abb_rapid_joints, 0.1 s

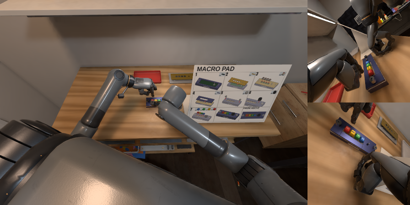R joints 33 15 -63 106 22 -103 63, 417 48 12, -37 -18 -91, 91 13 -40, 6, tips 17 29 108, 25 59 109, 6 44 68, -13 41 60. L joints -2 24 3 115 74 -73 -52, 503 191 57, 19 -36 -91, -44 80 -41, 0, tips 23 -44 81, 24 -47 124, 6 -44 75, -13 -41 67. Torso joints 633. Head 22 56. Camera 116 27 595, 52 21 -83, 37 -93 0
T_ROB_R: MoveAbsJ [33.3,15.3,-62.8,105.5,21.7,-102.9,62.5], vmax, fine, tool0;
T_ROB_R: g_MoveTo 5.7;
T_ROB_R: Set_thumb [17.0,29.2,107.9];
T_ROB_R: Set_index [25.0,59.0,109.4];
T_ROB_R: Set_middle [5.6,44.0,68.1];
T_ROB_R: Set_ring [-13.3,41.0,60.4];
T_ROB_L: MoveAbsJ [-2.4,24.5,2.8,115.3,74.4,-72.6,-51.8], vmax, fine, tool0;
T_ROB_L: g_MoveTo 0.0;
T_ROB_L: Set_thumb [23.1,-43.8,80.6];
T_ROB_L: Set_index [23.5,-47.4,123.9];
T_ROB_L: Set_middle [5.6,-43.7,75.3];
T_ROB_L: Set_ring [-13.1,-40.6,66.9];
Set_torso [632.8];
Set_head [21.9,56.0];

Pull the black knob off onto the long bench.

T_ROB_R: MoveAbsJ [32.0,17.2,-64.2,108.1,17.5,-99.5,64.0], vmax, fine, tool0;
T_ROB_R: g_MoveTo 6.3;
T_ROB_R: Set_thumb [17.1,28.8,107.5];
T_ROB_R: Set_index [25.0,59.5,109.0];
T_ROB_R: Set_middle [5.6,44.0,68.2];
T_ROB_R: Set_ring [-13.4,41.0,60.5];
T_ROB_L: Set_thumb [23.4,-43.8,80.6];
T_ROB_L: Set_index [23.4,-46.4,123.5];
T_ROB_L: Set_middle [5.6,-43.6,75.2];
T_ROB_L: Set_ring [-13.2,-40.6,66.8];
